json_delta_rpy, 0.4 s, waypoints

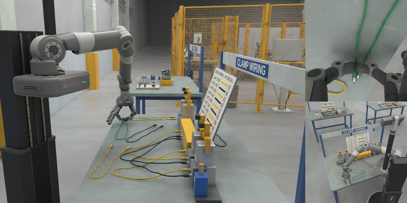R 86 627 873, 0 0 -100, -77 -64 1, 0, tips 0 -13 158, 30 109 169, 0 9 160, -30 109 169. Base. Camera 933 -948 1409, -37 90 -22, 92 38 0

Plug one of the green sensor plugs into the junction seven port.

{"arm": {"position": {"x": 104.8, "y": -25.7, "z": 103.9}, "rotation": {"roll": -0.8, "pitch": 1.0, "yaw": -15.6}, "thumb": {"thumb_x": 0.0, "thumb_y": 4.2, "thumb_z": -2.4}, "index": {"index_x": 0.0, "index_y": -13.1, "index_z": 7.0}, "middle": {"middle_x": 0.0, "middle_y": -6.8, "middle_z": -4.0}, "ring": {"ring_x": 0.0, "ring_y": -13.2, "ring_z": 7.1}}}
